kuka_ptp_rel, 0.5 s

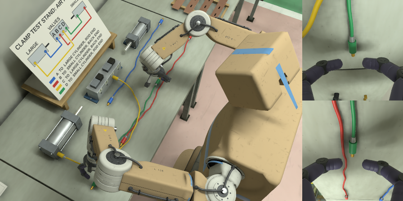R joints 106 -4 -127 73 -78 20 162, 437 -197 42, 0 -34 -94, 100 -1 0, 30, tips 0 -24 130, 0 23 130. L joints 108 22 -128 86 -77 7 148, 440 353 41, 1 34 -94, -100 2 0, 30, tips 0 23 130, 0 -24 130. Torso joints 489. Base. Camera 88 576 1254, 23 -46 -86, -89 -46 1

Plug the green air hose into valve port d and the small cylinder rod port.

R: PTP_REL {A1 -2.95, A2 -0.96, A3 -0.93, A4 -2.12, A5 1.23, A6 -1.47, A7 0.11}
R: GRIP(14.4)
R: SET_thumb({thumb_x 0.0, thumb_y 9.2, thumb_z -3.6})
R: SET_index({index_x 0.0, index_y -12.9, index_z -6.1})
L: PTP_REL {A1 -3.65, A2 -0.94, A3 -0.37, A4 -2.27, A5 1.82, A6 -1.74, A7 0.55}
L: GRIP(30.3)
